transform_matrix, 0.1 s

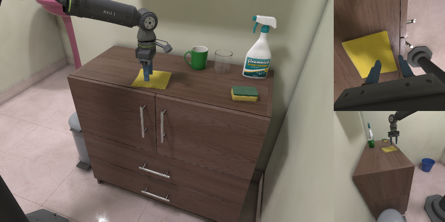R 553 -478 569, 1 0 -100, -98 -19 -1, 50. Camera -261 -879 1042, 75 29 -59, 36 -93 0
matrix: 0.193 -0.981 0.007 0.553 -0.981 -0.193 -0.002 -0.478 0.004 -0.006 -1.000 0.569; gripper: 0.050

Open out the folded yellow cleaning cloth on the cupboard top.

matrix: 0.189 -0.982 0.008 0.553 -0.982 -0.189 -0.003 -0.478 0.005 -0.007 -1.000 0.563
